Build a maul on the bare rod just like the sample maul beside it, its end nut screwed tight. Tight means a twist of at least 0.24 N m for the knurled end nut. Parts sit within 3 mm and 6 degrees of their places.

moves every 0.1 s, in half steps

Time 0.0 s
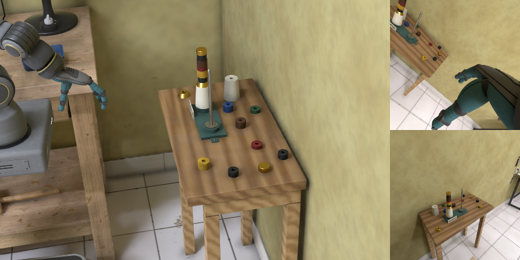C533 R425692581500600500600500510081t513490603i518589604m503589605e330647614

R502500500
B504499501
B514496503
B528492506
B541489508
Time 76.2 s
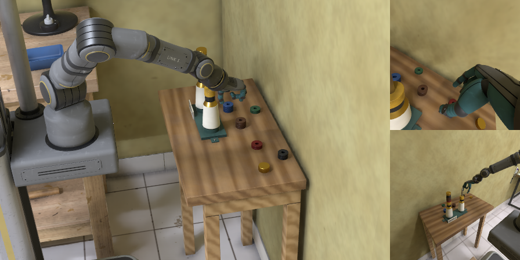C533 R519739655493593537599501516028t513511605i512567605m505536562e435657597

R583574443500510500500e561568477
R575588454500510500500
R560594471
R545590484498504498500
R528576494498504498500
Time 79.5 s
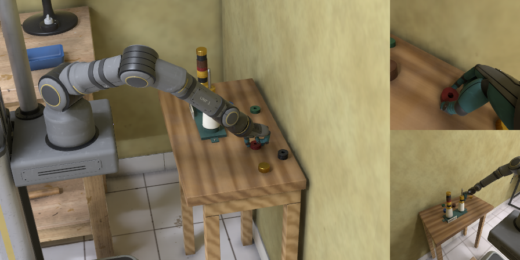C533 R535774651496593537600501510017t513516605i513556605m505536560e458679603

Ri502485495m500500497
R500494500
R500482502m500500497
R498458504t500515497i502488497
R492432508500498500500t500510498i501492498m500500497
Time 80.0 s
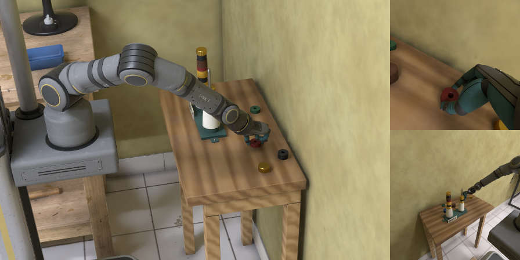C533 R535771651496593537599501510017t513516605i513556605m505536556e457677603

R487410509t500508499i501494499
R483392513500496500500m500501498
R477384517502496500500t500510498i501491498e449452473
R467380522502494500500t501511498i502489497
R459382526500492502500t501513498i502487497m500501499
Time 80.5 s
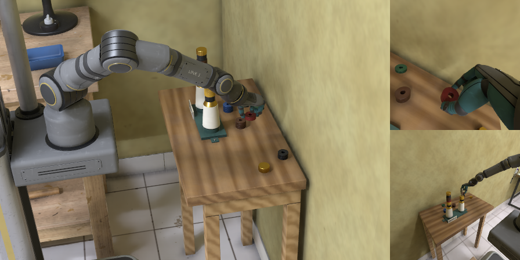C533 R531747655495593537599500512018t513517604i512557605m505537553e447665599

R452386531500492502500t501514497i502486496
R448390537500490502500t501515497i502485496
R444394543502490500500t501516496i502484495
R437402549502488500500
R429414554502488500500e446470503
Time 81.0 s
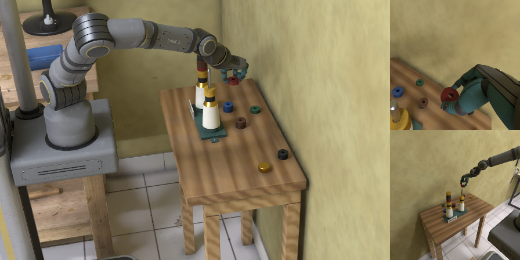C533 R520724662493593536598500519018t513517604i512556605m505538553e433654599

R425436556500488502500e452476503
R427466556500488502500
R444494543500490502500
R468516526
R487520509t501513497i502487496
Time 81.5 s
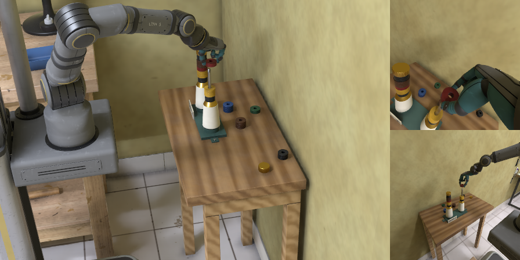C533 R504715674490593535596500527018t513517604i512556605m505538553e425649601

Rt501509499i502491498
Rt501507499i502493498
R502500500i501493498m500500501
hold
hold
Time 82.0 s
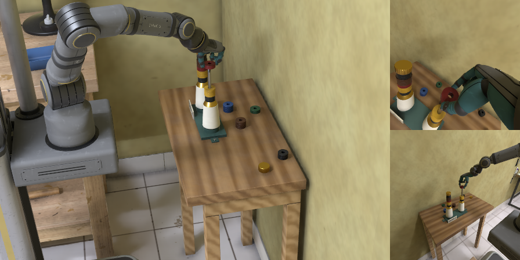C533 R503717674489593535596501527019t513516605i513557605m505538553e425649601

R498502500500500498500
R496504500498500496500
R498506500
R500510498
R502512498
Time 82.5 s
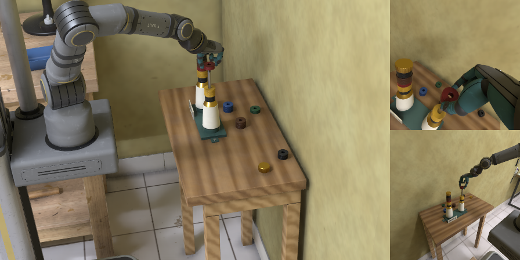C533 R503718675491593535596499527019t513516605i512557605m505538553e425648602

R500510500
R500506500
hold
hold
hold
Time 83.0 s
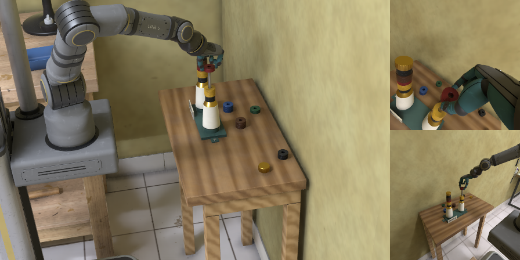C533 R503719674491593535596499527019t513516605i512557605m505538553e425648603

R502522500
R502544500
R502562500
R502566498
R500554498
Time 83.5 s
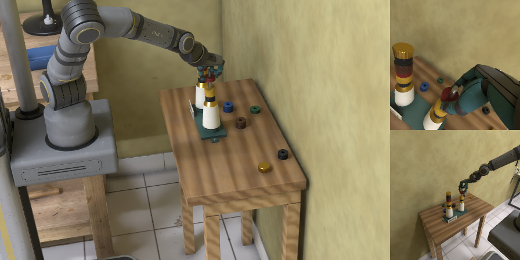C533 R503729675491593535596499527019t513516605i512557605m505538553e429649606

R500534498t500510498i501491498
R500516498t500508499i501492499
hold
hold
hold
